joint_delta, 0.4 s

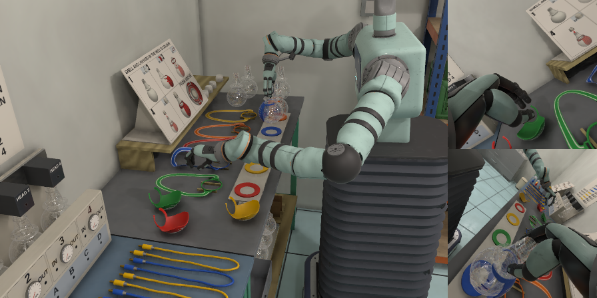R joints 28 66 -15 119 124 -89 -7, 389 -227 978, -4 5 -100, 24 97 4, 28, tips 12 18 104, 20 59 105, 5 57 105. L joints 34 68 -41 105 27 -32 81, 575 282 935, 43 -29 -85, -89 1 -46, 10, tips 13 -28 104, 20 -51 105, 5 -51 105. Torso joints 267. Base. Camera 270 1400 1596, 17 -87 -47, -98 -17 -5

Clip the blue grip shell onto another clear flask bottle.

R472471478502433506453485t502517496i498489497m500492498 L483444496401374520433499t500500500i500500500m500500500 B500500500
